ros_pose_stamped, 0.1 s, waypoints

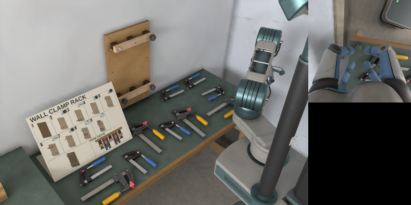R 469 -446 103, 1 2 -100, 48 88 2, 46, tips 0 -32 157, 33 0 157, 0 32 157, -32 0 157. Base. Camera -404 855 1119, 65 -45 -61, -56 -83 0
pose: {position: {x: 0.4690, y: -0.4463, z: 0.1026}, orientation: {x: 0.248, y: 0.969, z: 0.010, w: 0.003}}
gripper: {position: 0.0457}
thumb: {thumb_x: 0.0000, thumb_y: -0.0324, thumb_z: 0.1573}
index: {index_x: 0.0326, index_y: 0.0000, index_z: 0.1573}
middle: {middle_x: 0.0000, middle_y: 0.0323, middle_z: 0.1569}
ring: {ring_x: -0.0325, ring_y: 0.0000, ring_z: 0.1571}
base: {forward: 0.0000, left: 0.0000, turn_left: 0.000}

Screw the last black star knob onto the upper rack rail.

pose: {position: {x: 0.4683, y: -0.4494, z: 0.0730}, orientation: {x: 0.243, y: 0.970, z: 0.000, w: 0.000}}
gripper: {position: 0.0462}
index: {index_x: 0.0336, index_y: 0.0000, index_z: 0.1573}
middle: {middle_x: 0.0000, middle_y: 0.0331, middle_z: 0.1569}
ring: {ring_x: -0.0333, ring_y: 0.0000, ring_z: 0.1571}
base: {forward: -0.0001, left: 0.0000, turn_left: 0.000}
